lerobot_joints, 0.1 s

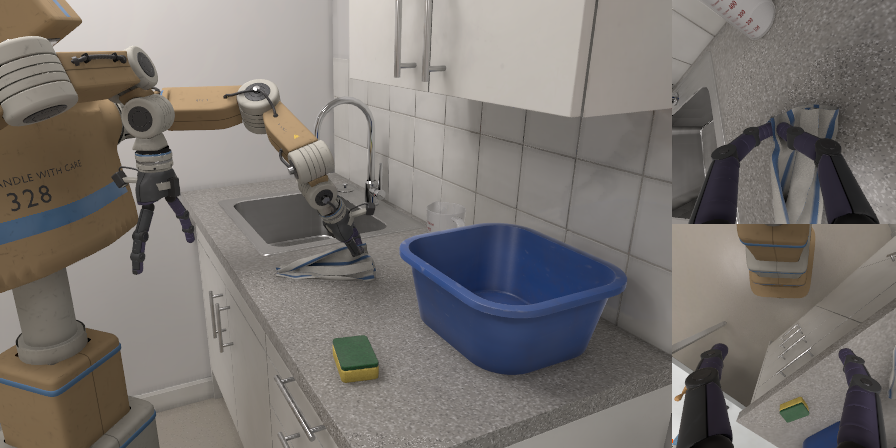R joints 115 -16 -90 87 -84 24 105, 282 38 198, 0 0 -100, 0 100 0, 126, tips 0 -74 146, 0 74 147. L joints 97 24 -128 70 -77 -17 -111, 502 462 62, 20 59 -78, 41 -78 -48, 0, tips 0 -1 144, 0 -17 146. Torso joints 587. Camera 892 -703 567, -34 88 -34, 93 36 -1
{"right_j1.pos": 115.5, "right_j2.pos": -16.4, "right_j3.pos": -89.7, "right_j4.pos": 87.4, "right_j5.pos": -83.9, "right_j6.pos": 24.1, "right_j7.pos": 105.1, "right_grip.pos": 100, "right_thumb_x.pos": 0.0, "right_thumb_y.pos": -74.4, "right_thumb_z.pos": 146.1, "right_index_x.pos": 0.0, "right_index_y.pos": 73.6, "right_index_z.pos": 146.7, "left_j1.pos": 96.8, "left_j2.pos": 24.0, "left_j3.pos": -128.0, "left_j4.pos": 69.7, "left_j5.pos": -77.1, "left_j6.pos": -16.7, "left_j7.pos": -110.6, "left_grip.pos": 0, "left_thumb_x.pos": 0.0, "left_thumb_y.pos": -0.8, "left_thumb_z.pos": 144.4, "left_index_x.pos": 0.0, "left_index_y.pos": -17.0, "left_index_z.pos": 145.6, "t1.pos": 587.3}

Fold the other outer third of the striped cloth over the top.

{"right_j1.pos": 115.5, "right_j2.pos": -16.5, "right_j3.pos": -89.7, "right_j4.pos": 87.4, "right_j5.pos": -83.9, "right_j6.pos": 24.1, "right_j7.pos": 105.1, "right_grip.pos": 100, "right_thumb_x.pos": 0.0, "right_thumb_y.pos": -74.4, "right_thumb_z.pos": 146.1, "right_index_x.pos": 0.0, "right_index_y.pos": 73.6, "right_index_z.pos": 146.8, "left_j1.pos": 96.6, "left_j2.pos": 23.4, "left_j3.pos": -128.3, "left_j4.pos": 69.1, "left_j5.pos": -77.3, "left_j6.pos": -16.8, "left_j7.pos": -110.8, "left_grip.pos": 0, "left_thumb_x.pos": 0.0, "left_thumb_y.pos": -11.0, "left_thumb_z.pos": 138.4, "left_index_x.pos": 0.0, "left_index_y.pos": 0.9, "left_index_z.pos": 138.7, "t1.pos": 587.3}
